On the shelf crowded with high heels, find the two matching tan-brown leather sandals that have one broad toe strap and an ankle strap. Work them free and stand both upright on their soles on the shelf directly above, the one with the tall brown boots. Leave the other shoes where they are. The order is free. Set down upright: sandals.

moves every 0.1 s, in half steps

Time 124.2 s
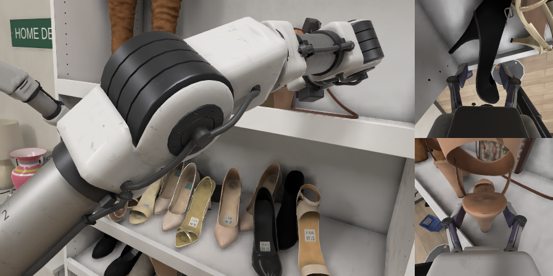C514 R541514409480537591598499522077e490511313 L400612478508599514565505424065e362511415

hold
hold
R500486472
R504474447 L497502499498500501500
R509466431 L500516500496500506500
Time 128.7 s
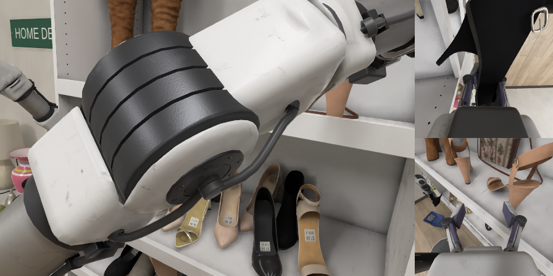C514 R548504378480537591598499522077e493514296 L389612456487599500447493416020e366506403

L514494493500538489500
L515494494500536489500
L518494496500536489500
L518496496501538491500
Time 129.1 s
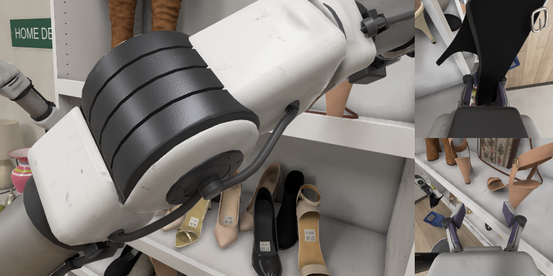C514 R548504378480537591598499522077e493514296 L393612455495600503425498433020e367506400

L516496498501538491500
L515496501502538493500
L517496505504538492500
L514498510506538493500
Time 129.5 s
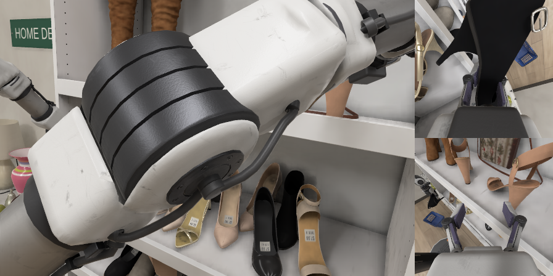C514 R548504378480537591598499522077e493514296 L398611455501600505410503457020e368506399

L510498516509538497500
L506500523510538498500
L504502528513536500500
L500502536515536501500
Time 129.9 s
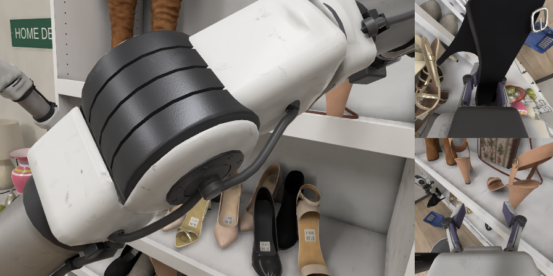C514 R548504378480537591598499522077e493513296 L400612460505599511402507484020e368507401

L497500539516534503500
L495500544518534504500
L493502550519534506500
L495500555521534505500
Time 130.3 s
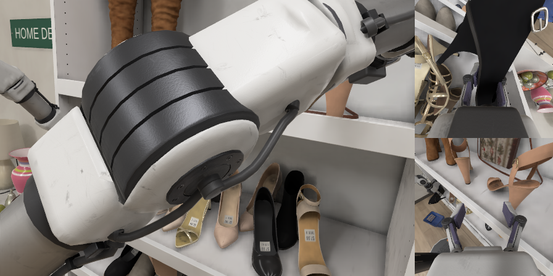C514 R548504378480537591598499522077e493513296 L400613470506597522401504510020e366508405

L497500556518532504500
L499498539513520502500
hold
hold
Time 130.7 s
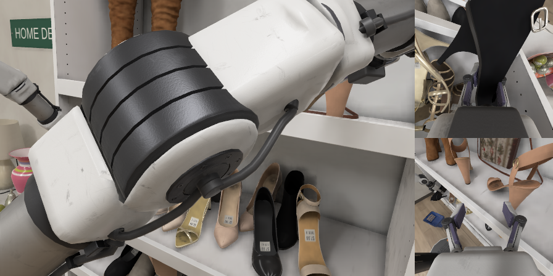C514 R548504379480537591598499522077e493514296 L400613478509595530403501526020e365509410

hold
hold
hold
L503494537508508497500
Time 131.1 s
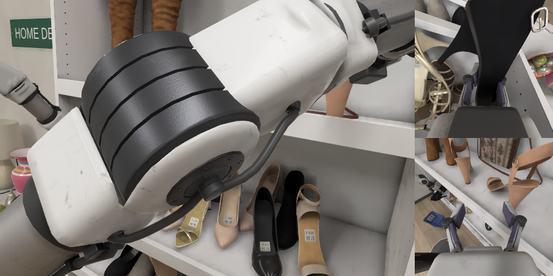C514 R548504378480537591598499522077e493514296 L400613478509595530403501526020e365509410

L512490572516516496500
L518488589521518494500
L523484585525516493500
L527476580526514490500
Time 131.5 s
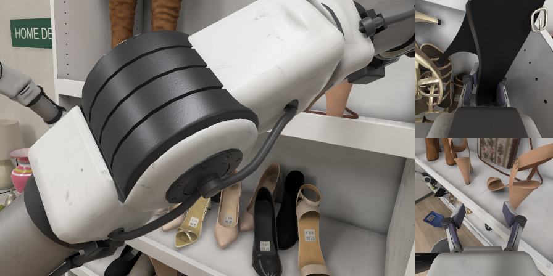C514 R548504379480537591598499522077e493514296 L404612494516590540407500537020e362514418

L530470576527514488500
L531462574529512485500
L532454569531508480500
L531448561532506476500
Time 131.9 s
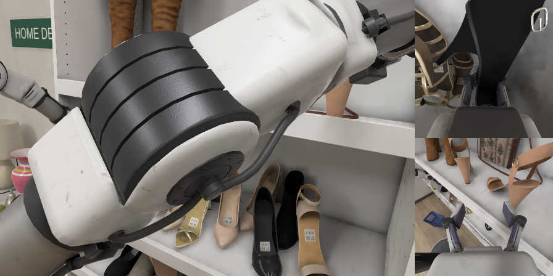C514 R548504378480536591598499522077e493514296 L411605510528579555410501544020e361518424

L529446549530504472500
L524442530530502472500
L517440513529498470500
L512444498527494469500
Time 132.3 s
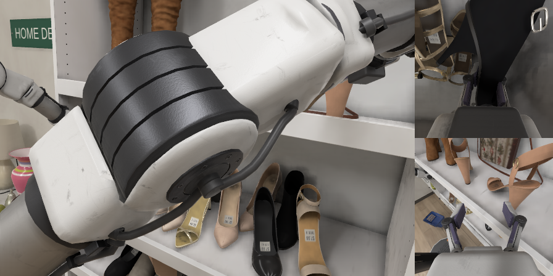C514 R548504379480537591598499522077e493514296 L417594518543558569412509547020e359517424

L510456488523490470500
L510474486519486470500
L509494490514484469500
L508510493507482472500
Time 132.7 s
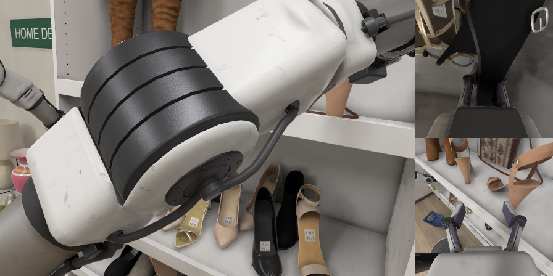C514 R548504378480537591598499522077e493514296 L420588515546538580411523541020e363516420

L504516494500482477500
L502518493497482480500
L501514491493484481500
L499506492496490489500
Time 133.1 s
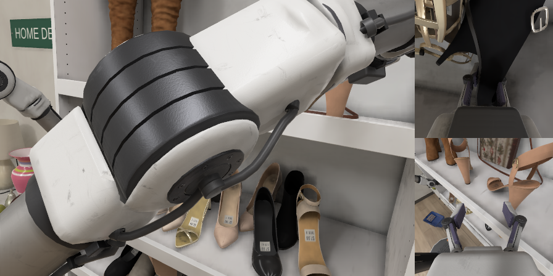C514 R548504379480537591598499522077e493513296 L422592514541532585412537529020e369519419

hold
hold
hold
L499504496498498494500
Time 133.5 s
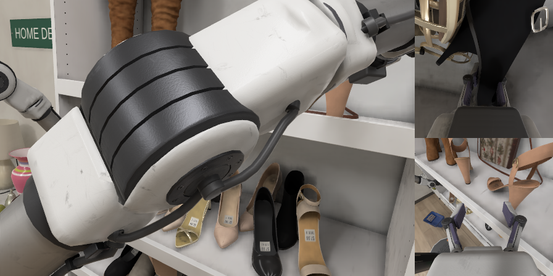C514 R548504378480537591598499522077e493513296 L422593514540532586412539527020e370519419

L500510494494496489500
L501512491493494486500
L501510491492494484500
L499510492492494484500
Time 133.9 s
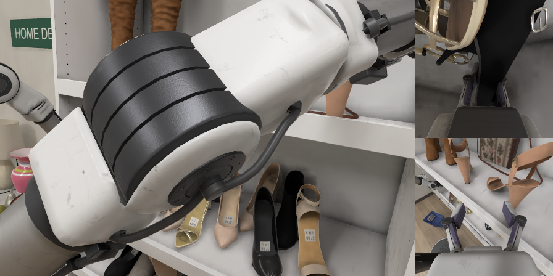C514 R548504378480537591598499522077e493513296 L423595513540532586415547522020e372521418

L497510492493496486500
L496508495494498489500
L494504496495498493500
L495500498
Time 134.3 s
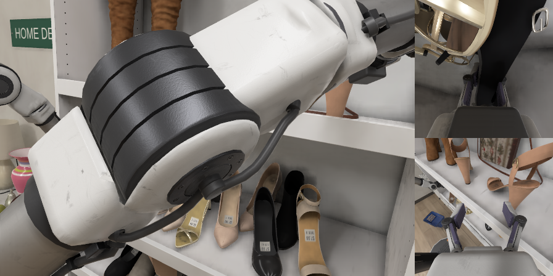C514 R548504378480537591598499522077e493513296 L423597512540532586417552520020e372521418

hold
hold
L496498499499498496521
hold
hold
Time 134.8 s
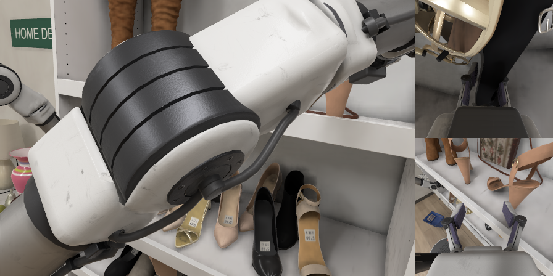C514 R548504378480537591598499522077e493513296 L423597512540532586417553519037e373522418

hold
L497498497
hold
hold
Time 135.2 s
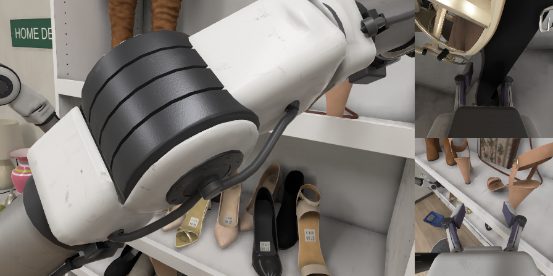C514 R548504378480537591598499522077e493514296 L423597512540532586417553518045e373521418

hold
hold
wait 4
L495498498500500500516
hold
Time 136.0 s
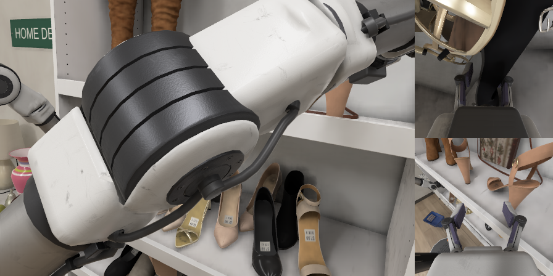C514 R548504378480537591598499522077e493514296 L423597511540533586417553518051e373521418

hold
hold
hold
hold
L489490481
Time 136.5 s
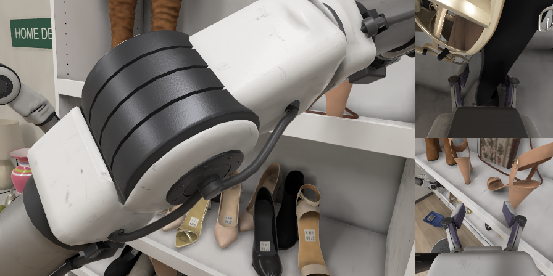C514 R548504378480537591598499522077e493513296 L423597511540533586417553518061e373521418

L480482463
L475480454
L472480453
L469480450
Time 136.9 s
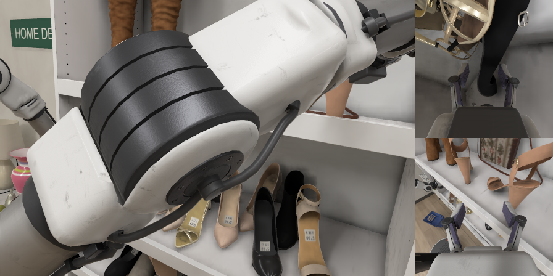C514 R548504378480537591598499522077e493513296 L418593502540532586417553518061e372515411

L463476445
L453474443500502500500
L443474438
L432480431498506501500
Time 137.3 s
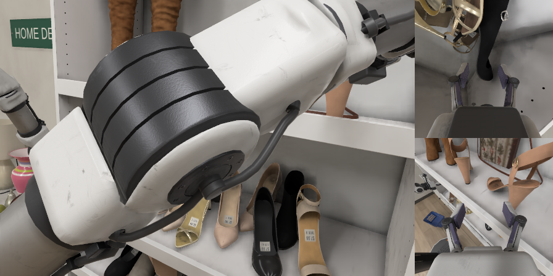C514 R548504378480537591598499522077e493514296 L409588489541532585418553520061e369507401

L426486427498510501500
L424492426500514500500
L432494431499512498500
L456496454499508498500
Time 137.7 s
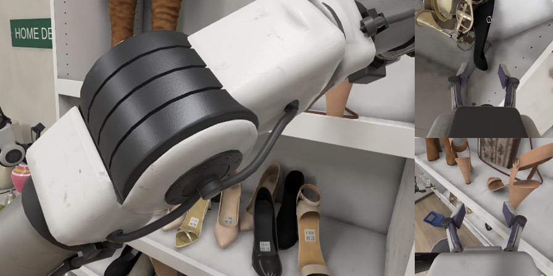C514 R548504378480537591598499522077e493514297 L395586475548532581420554526061e358499396

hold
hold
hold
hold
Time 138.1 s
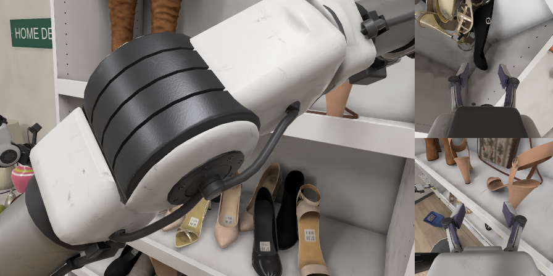C514 R548504378480537591598499522077e493514297 L395586474549532581420554527061e356498396

E492494
E468477
E436454
E407433
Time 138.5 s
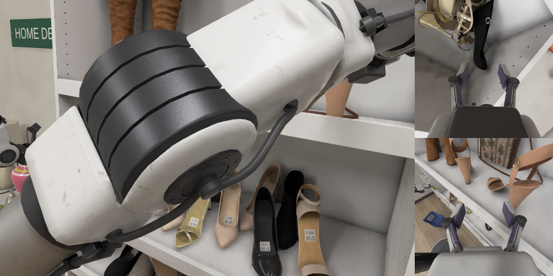C514 R548504378480537591598499522077e493514296 L394586474549532581420554527061e356498396

L497500499 E395424
E402429
E430449
hold
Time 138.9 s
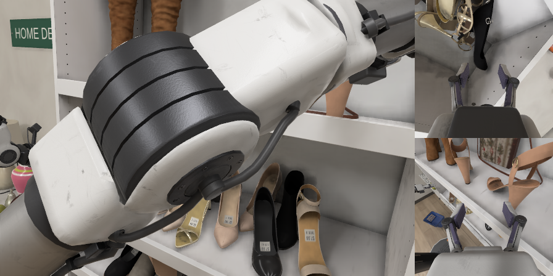C514 R548504378480537591598499522077e493514297 L395586474549532581420554527061e356498396

hold
hold
hold
hold
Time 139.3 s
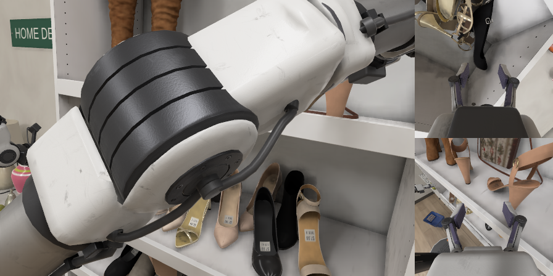C514 R548504378480537591598499522077e493514297 L394586474549532581420554527061e356498396

hold
hold
hold
hold
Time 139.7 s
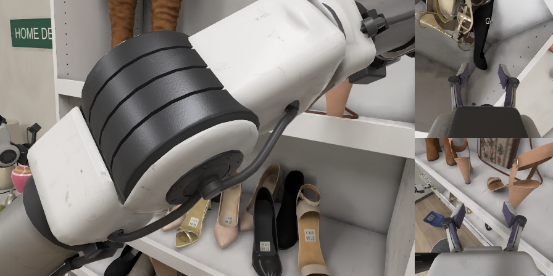C514 R548504378480537591598499522077e493514297 L394586474549532581420554527061e356498396

hold
hold
hold
hold
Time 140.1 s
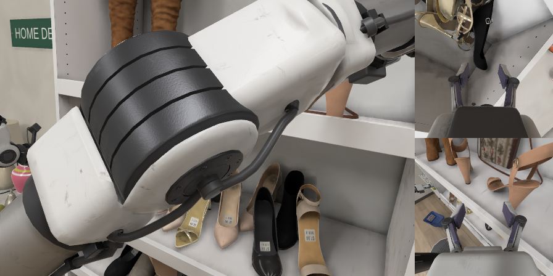C514 R548504378480537591598499522077e493514297 L394586474549532581420554527061e356498396

done
